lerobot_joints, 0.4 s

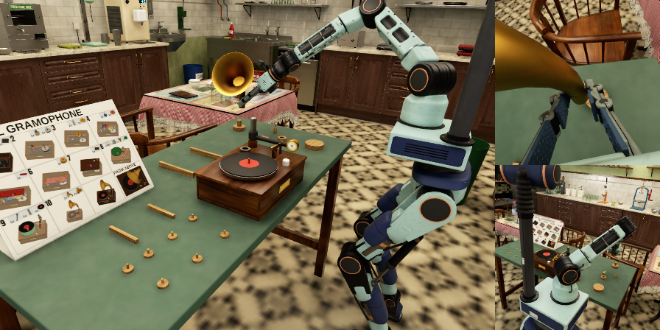R joints 40 54 46 95 -105 13 68, 757 -45 151, 72 12 -69, 16 -99 0, 28. Torso joints 350. Base. Camera -4 1244 530, 45 -79 -42, -86 -50 3
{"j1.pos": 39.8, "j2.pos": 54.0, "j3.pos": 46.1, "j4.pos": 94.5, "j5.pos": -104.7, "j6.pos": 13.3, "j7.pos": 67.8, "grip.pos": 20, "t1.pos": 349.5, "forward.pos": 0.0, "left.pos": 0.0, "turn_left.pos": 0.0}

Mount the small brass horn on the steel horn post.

{"j1.pos": 41.2, "j2.pos": 47.0, "j3.pos": 49.4, "j4.pos": 102.5, "j5.pos": -104.4, "j6.pos": 13.8, "j7.pos": 71.3, "grip.pos": 0, "t1.pos": 349.6, "forward.pos": -0.1, "left.pos": 0.1, "turn_left.pos": 0.0}
